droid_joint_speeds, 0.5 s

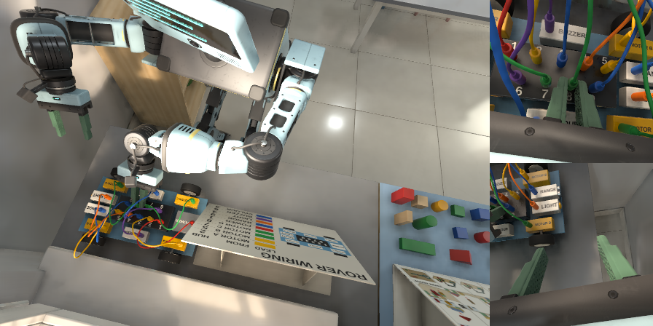R joints 148 66 -75 121 90 -88 44, 531 -283 925, 54 13 -83, 22 -98 -1, 65. L joints 141 1 -93 85 62 -85 90, 630 -75 806, 63 1 -77, 5 -100 3, 12. Torso joints 179. Base. Camera 713 252 1565, -38 -9 -92, -34 94 5

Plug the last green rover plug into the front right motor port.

[-0.01, 0.00, 0.00, 0.01, -0.01, 0.01, 0.00, 0.41, 0.02, -0.01, -0.01, 0.00, 0.02, 0.00, 0.00, 0.77, 0.004, 0.000, 0.000, 0.000]
